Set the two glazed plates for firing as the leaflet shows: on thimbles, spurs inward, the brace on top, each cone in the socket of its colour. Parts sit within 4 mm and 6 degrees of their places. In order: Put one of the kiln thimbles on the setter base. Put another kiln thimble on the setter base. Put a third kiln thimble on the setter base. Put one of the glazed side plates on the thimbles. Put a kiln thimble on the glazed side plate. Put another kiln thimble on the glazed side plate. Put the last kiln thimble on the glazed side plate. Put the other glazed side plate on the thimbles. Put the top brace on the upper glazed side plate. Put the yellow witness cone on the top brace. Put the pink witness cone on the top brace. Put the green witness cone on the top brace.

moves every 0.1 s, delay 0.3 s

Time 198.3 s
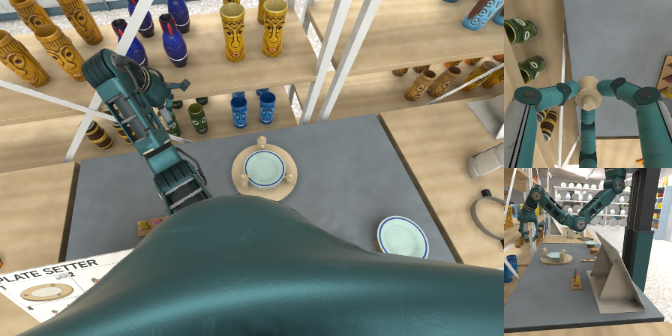C563 R431636361500600501468501405025t500480652i518511651m482511652e457619300

R470459468512474503500
R462478462509476503500
R456495459505478503500i481491491m519490490
R452503456500479502500i481491491m519490490
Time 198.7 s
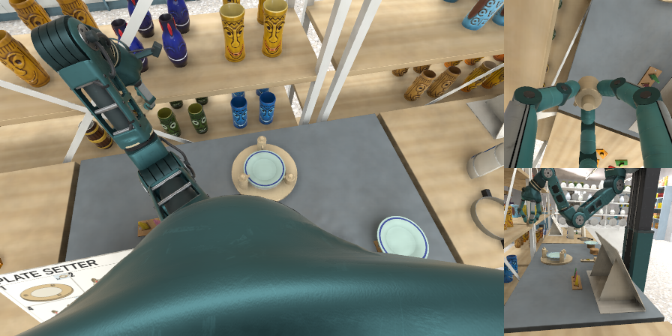C563 R423612353495599513507514401025t500480652i518511651m482511652e451613301

R451502455496480500500i481491491m519490490
R452500456494480495500i481491490m519490490
R454500458493480492500i481491490m519490490
R458499462493483491500i481491490m519490490
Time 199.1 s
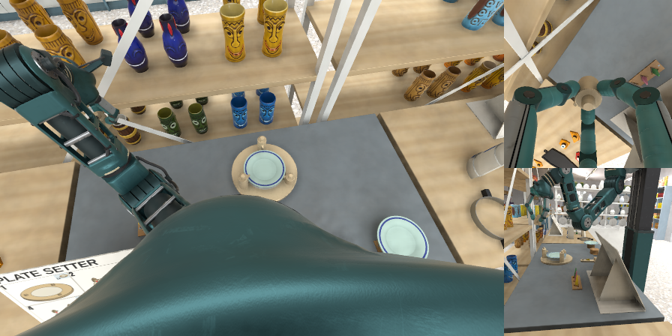C563 R404609335487598516538520410025t500480652i518511652m482511652e444615292

R464498466494487493500i481491490m519490490
R471499472495490495500i481491490m519490490
R479499480496493497500i481491490m519490490
R489499489i481491490m519490490
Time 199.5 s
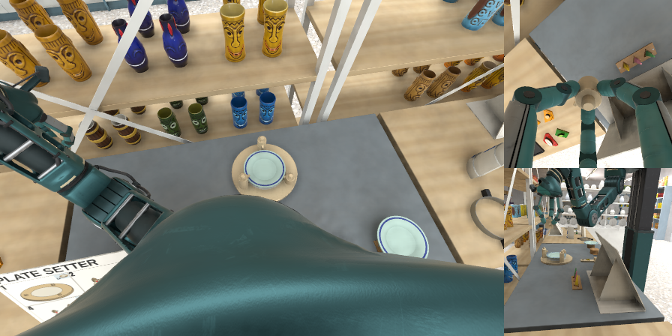C563 R386609318496600504562506422025t500480652i518511652m481511652e433608284

Ri481491490m520490490
Ri481491490m520490490
R501500501500500500500i481491490m520491490
Ri481491490m520491490
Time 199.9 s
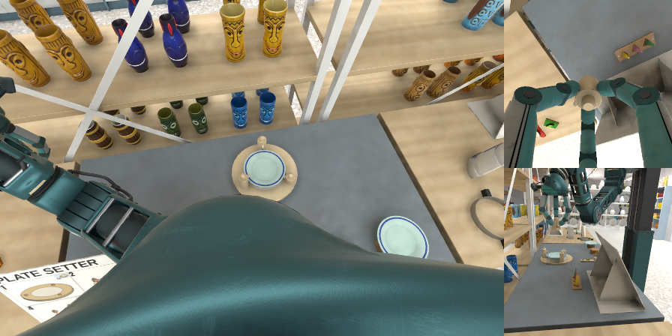C563 R378609310500600500568500427025t500480652i518511652m482511652e427603280

Ri481491490m520491490 B494500494
Ri481491490m520491490 B484500482
Ri481491490m520491490 B472501468
Ri481492490m520491490 B461502456
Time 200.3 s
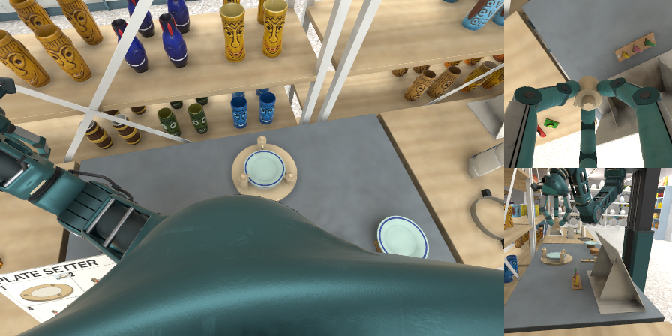C563 R378609310500600500568500427025t500480652i518511652m481511652e427603280

R502497497i481492490m520491490 B452502447
R502498498i481492490m520491490 B444503440
Rt500516492i481492490m520491489 B438504432
Ri481492490m520491489 B434504427
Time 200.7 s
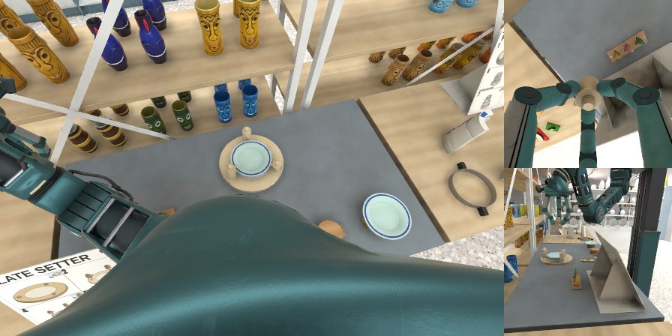C563 R378609310500600499568499427025t500480652i518511652m481511652e426603280

Ri481492490m520491489 B432505426
Ri481492490m520491490 B433505425
Ri481492490m520491490 B435505428
Ri481492490m520491490 B439504435
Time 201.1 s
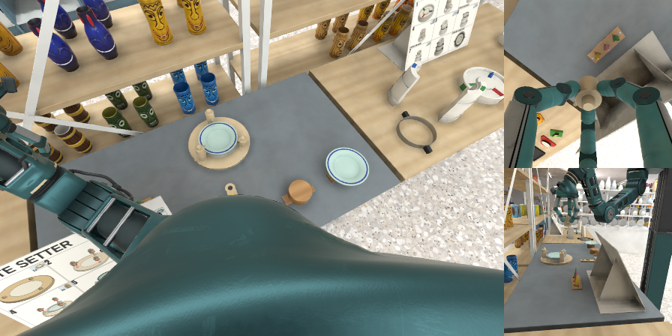C563 R378609311500600500568500427025t500480652i518511652m482511652e425603282

Ri481492490m520491490 B446503442
Ri481492490m520491490 B454503450
Ri481492490m520491490 B464502460
R499501502i481492490m520491490 B475501474
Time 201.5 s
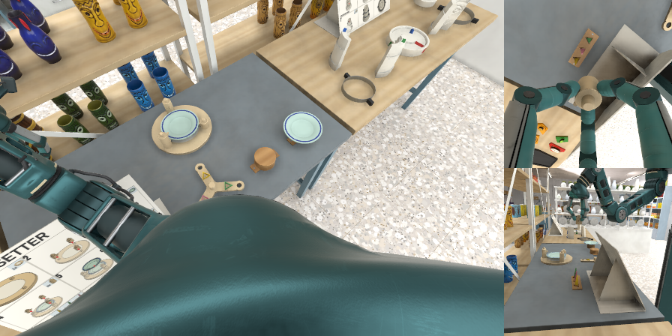C563 R378609311500600500568500427025t500480652i518511652m482511652e425603282

Ri481492490m520491490 B487501487
R498501501i481492490m520491490 B498501493
R498501502i481492490m520491490 B509501487
Ri481493490m520491490 B520500472
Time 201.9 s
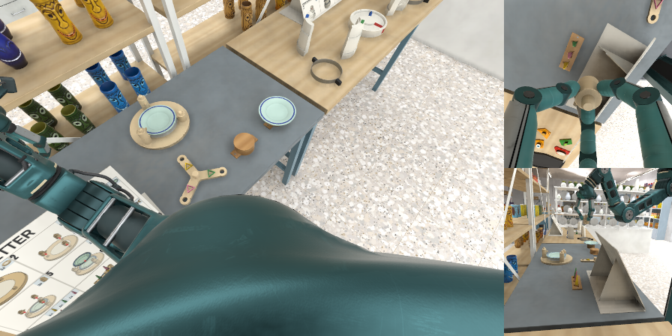C563 R378609311500600500568500427025t500480652i518511652m482511652e426603282

R501501505i481493490m520491490 B530499455
Ri481493490m520491490 B539498443
Ri481493490m520491490 B546498435
R501500503i481493490m520492489 B551497428
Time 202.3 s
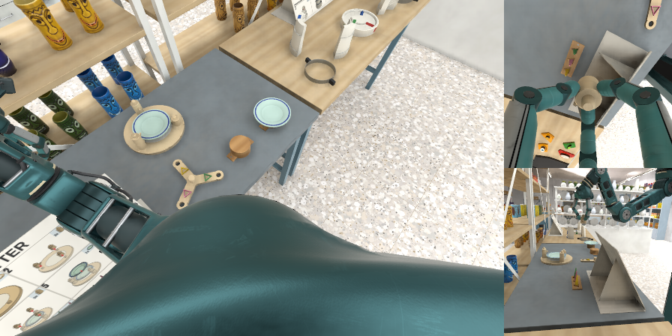C563 R378609311500600500568500427025t500480652i518510652m481511652e427603279

Ri481493491m520492490 B555496422
Ri481493490m520492490 B557496420
R502499501i481493490m520492490 B558496421
Ri481493490m520492490 B555496423
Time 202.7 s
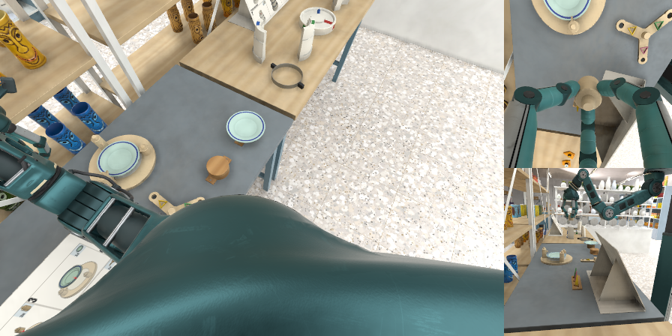C563 R379609311500600500568500427025t500480652i518510651m482511652e427603275

Ri481493490m520492490 B551496428
Ri481493490m520492490 B545496437
R501498496i481493491m520492490 B539497448
Ri481493491m520492490 B530498462
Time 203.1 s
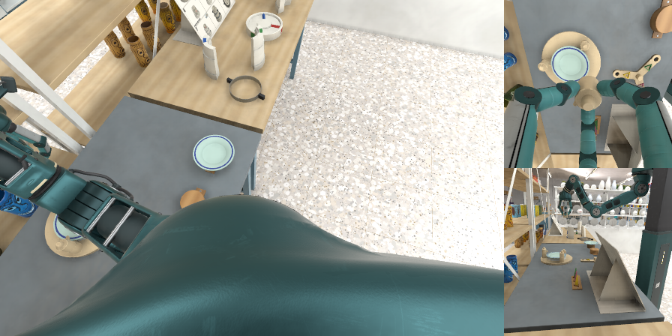C563 R379609311500600499568499427025t500480652i518510651m482511652e427603275

Ri481493491m520492490 B520498476
R499499496i480494490m520492490 B509499489
Ri480494490m520492490
Ri480494490m520492490
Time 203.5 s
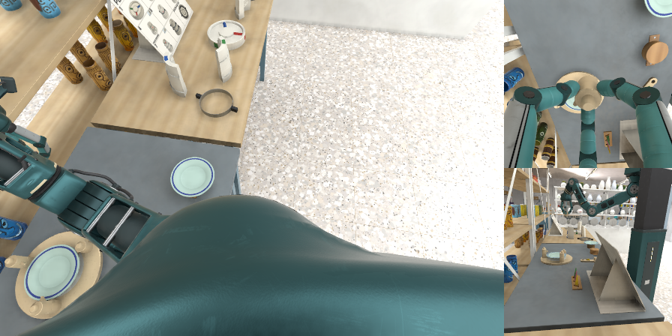C563 R378609310500600499568499427025t500480652i518510652m482511652e427603277

Ri480494491m520492490
Ri480494491m520492490
Ri480494490m520492490
Ri480494490m520492490
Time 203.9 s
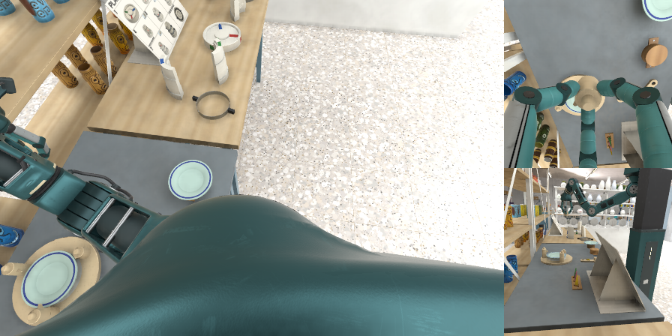C563 R378609311500600500568500427025t500480652i518510652m482511652e427603281

Ri480494490m520492490
Ri480494490m520492490
Ri480494490m520492490
Ri480494491m520492490
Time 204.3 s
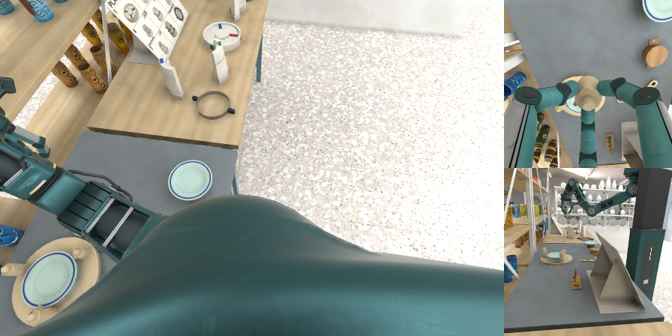C563 R378609310500600500568500427025t500480652i518510652m482511652e427603280

R499500497i480494491m520492490 B500500500
R497499486501499502500i480494490m520492490
R494500472502497504500i480494490m520492490
R490504460504496506500i480494490m520492490
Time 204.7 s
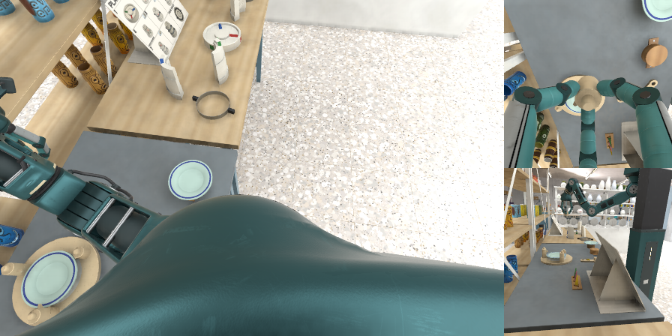C563 R378609310500600500568500427025t500480652i518510652m482511652e427603280

R488513455503495504500i480494491m520492490
R488530454499493498500i480494491m520492490
R489544459497492494500i480494490m520492490
R490554467497491494500i480494490m520492490
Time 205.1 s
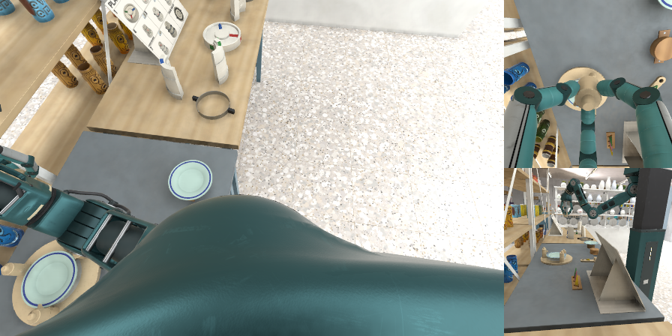C563 R375610298493600503571507430025t500480652i518510652m482511652e427607273

R492557474499491497500i480494490m520492490
R494559477499491500500i480494491m520492490
R495558479499492501500i480494491m520492490
R497554484500493501500i480494491m520492490
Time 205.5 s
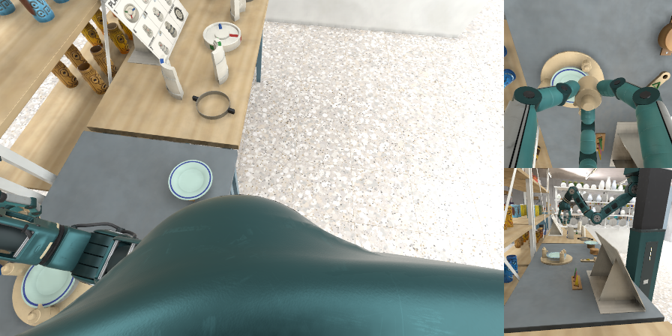C563 R371630281500600500579500439025t500480652i518510652m482511652e430616262

R497547488500495501500i480494490m520492490
R497537491500496501500i480494490m520492490
R498525494i480494490m520492490
R500512497500499500500i480494491m521492490
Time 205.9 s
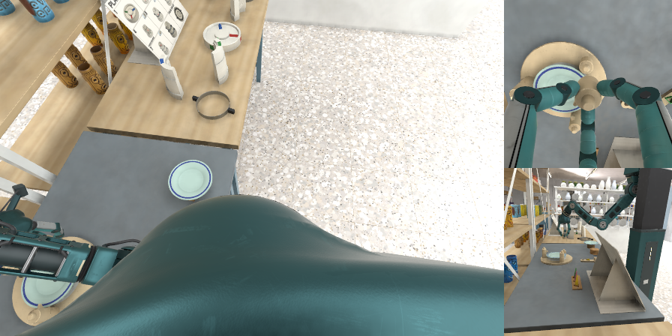C563 R369654274500600500586500449025t500480652i518510652m482511652e439627256

Ri480495491m521492490
Ri480495491m521492490
R500499501i480495491m521492490
Ri480495491m521492490
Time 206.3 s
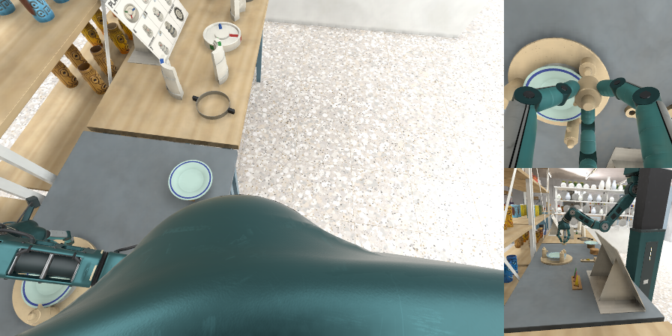C563 R368663271500600500587500451025t500480652i518510652m482511652e444630255

Ri480495490m521492489
Ri480495490m521492489
R500499501i480495491m521492490
Ri480495491m521492490
Ri480495491m521492490
Ri480495491m521492490
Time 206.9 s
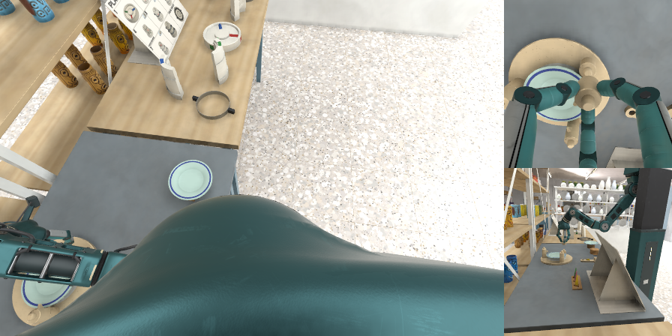C563 R368662271500600500587500451025t500480652i518510651m482511652e443630255

R500500500i480495490m521492489
R500506500500500501500i480495490m521492489
R500514500500499501500i480495491m521492490
R501520500i480495491m521492490
R501521501500500501500i480495491m521492489
R501519501i480495491m521492489
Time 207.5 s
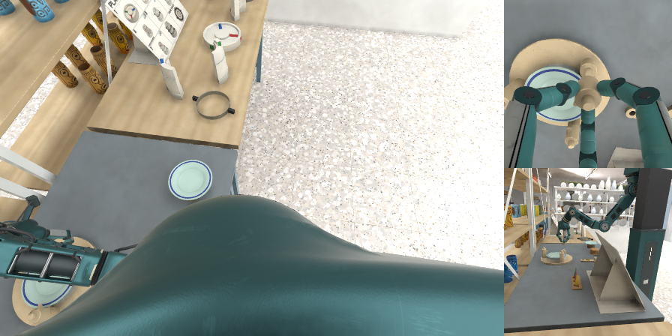C563 R368663272500600500587500451025t500480652i518510651m482511652e444630255

R500517500i480495491m521492489
R500513499i480495491m521492489
R500510499i480495490m521492489
R500505500i480495490m521492489
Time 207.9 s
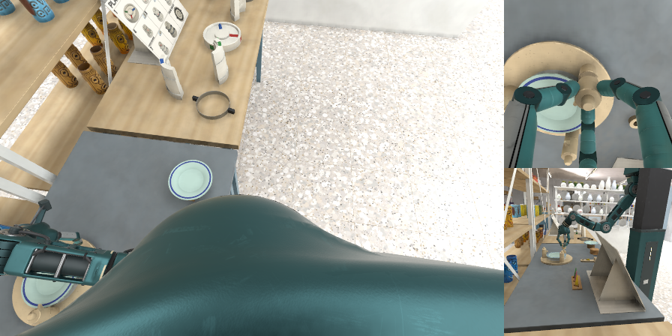C563 R368672272499600500587501451025t500480652i518510652m482511652e447633254

Ri480495491m520493490
Ri480495491m520493490
R500503500i480495491m521493490
Rt500514494i484494493m518493492
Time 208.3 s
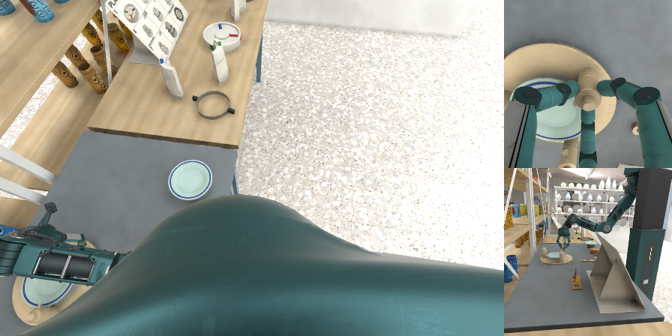C563 R367676272498600500587501451025t500480652i518510651m482511652e447633254

Rt500506497i493498497m508497497
R501502501t500499500i500500501m499500500
Rt500499500i501500500
Rt500499500i501501500m499501500
Rt500498500i502501500m499501500
R500499500t500495500i504502500m497502500
R500490500t500489500i509505500m490506500
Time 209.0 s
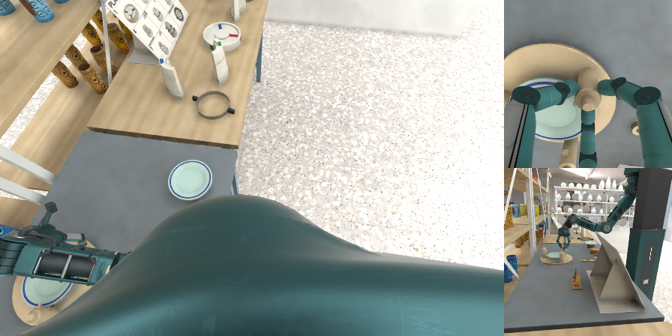C563 R368676272498600500587501451029t500478652i519511652m480512652e448633254

R501480501t500485500i513508500m487508500
R511476509500502500500t500483500i516509500m485509500
R524478519500506499500t500483500i517510500m485509500
R539487529500510499500t500483500i517510500m484509500
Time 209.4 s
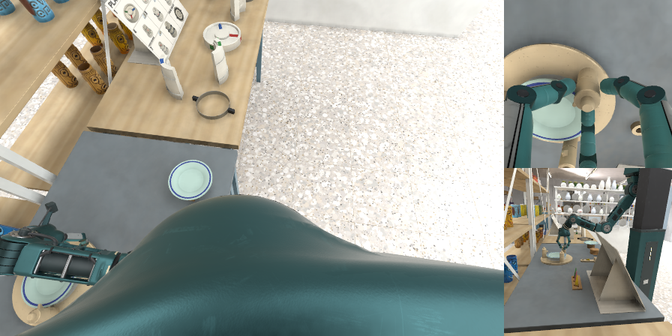C563 R368675272499600500587501451039t500472652i524514652m476514652e448633254

R549495537500513499500t500483500i516509500m484509500
R554500541500515499500t500483500i516509500m484509500
R554500541500517499500t500483500i516509500m484509500
R555501540500518498500t500483500i516509500m484509500
